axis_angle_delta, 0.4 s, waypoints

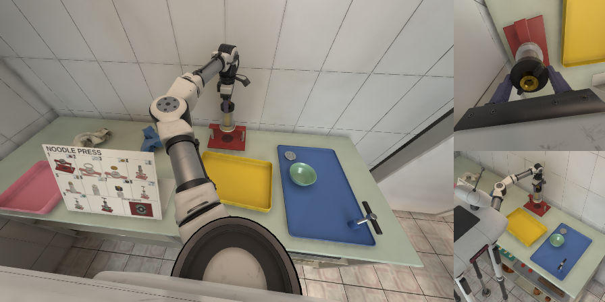R 889 75 1041, 0 0 -100, -100 4 0, 69. Base. Camera 246 8 1472, 64 7 -77, 11 -99 0

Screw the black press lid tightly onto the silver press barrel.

position: 0.0 -0.1 0.1; rotation: -0.02 0.01 -1.00 30.7; gripper: 6.3
base: -0.1 0.0 0.0
